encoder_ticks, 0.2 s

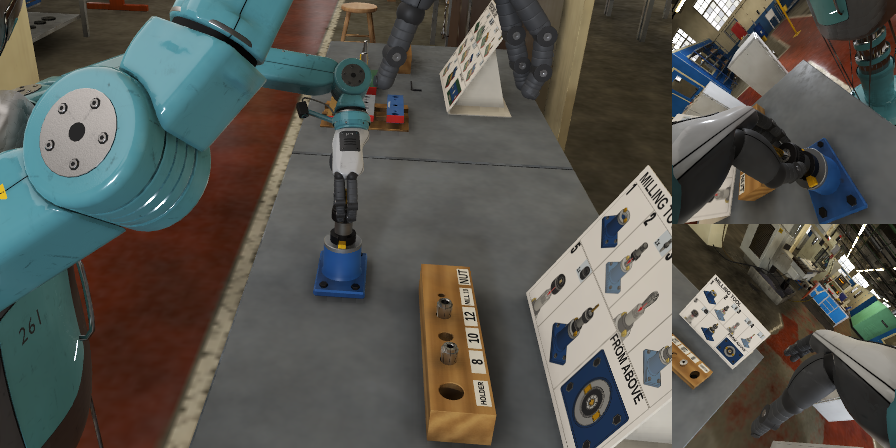R joints 126 2 -45 44 49 -112 30, 563 -104 529, 0 0 -100, 100 0 0, 96, tips 15 -12 123, 21 106 124, 4 106 125. L joints 109 62 -113 64 138 -81 -92, 496 413 141, 0 -1 -100, -5 100 -1, 33, tips 22 -23 124, 20 -72 125, 4 -72 125. Torso joints 308. Base. Camera 450 -661 691, 3 88 -48, 100 -2 3
3479,2073,1539,2547,2607,770,2387,96,15,-12,123,21,106,124,4,106,125,3293,2750,761,2778,3624,1125,997,33,22,-23,124,20,-72,125,4,-72,125,308,0,0,2048

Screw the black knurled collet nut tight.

3480,2071,1538,2540,2607,774,2383,96,15,-12,123,21,106,124,4,106,125,3268,2696,776,2698,3622,1040,895,16,12,-47,116,20,-56,121,5,-63,122,308,0,0,2048
